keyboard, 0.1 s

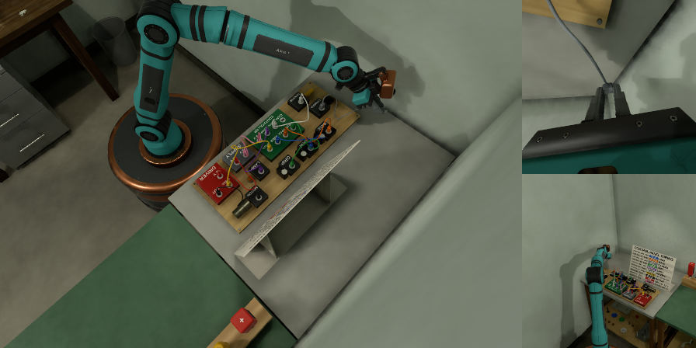R 339 935 681, 63 75 -19, 31 -1 95, 17. Camera 1019, -6 90 43, 100 7 0

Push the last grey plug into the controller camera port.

> a7 r7 w1 k3 q3 j1 x17
